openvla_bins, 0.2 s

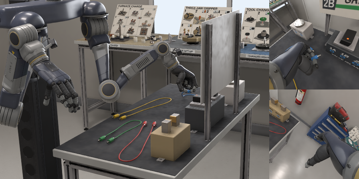R -226 45 1376, 3 96 28, 87 12 -48, 96, tips 15 -12 123, 21 106 124, 4 106 125, -13 107 122, -28 104 102. L 241 20 2013, 7 99 -15, -89 -1 -45, 2, tips 18 -34 106, 18 -57 108, 6 -45 62, -10 -44 55, -22 -42 51. Base. Camera 1519, -3 -96 -28

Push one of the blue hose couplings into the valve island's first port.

128 128 128 128 128 128 255 128 128 128 128 128 128 128 128 128 128 128 128 128 128 128 124 133 122 121 102 122 0 128 128 128 128 128 128 128 128 128 128 128 128 128 128 128 128 128 128
